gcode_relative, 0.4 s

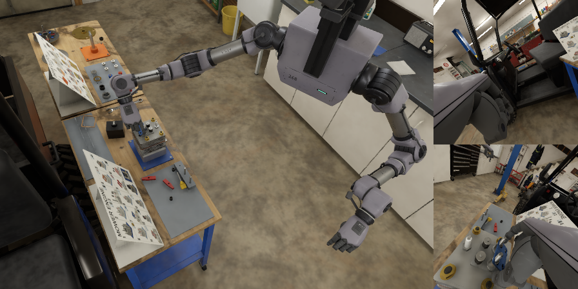R 437 -574 189, -12 7 -99, 52 85 0, 39, tips 15 9 124, 24 83 126, 5 43 74, -11 40 66, -27 37 60. L 435 359 236, 32 -14 -94, -94 9 -34, 0, tips 21 -44 80, 20 -47 125, 5 -44 74, -11 -40 66, -27 -37 60. Base. Camera 1035 166 1256, -55 -30 -78, -57 81 9

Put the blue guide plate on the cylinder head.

T1 G91 G1 X-0.1 Y0.5 Z-1.7 A0.0 B0.0 C0.0 S37.0
T1 M100 (thumb) -0.1 2.7 0.0
T1 M100 (index) -0.6 -2.7 0.0
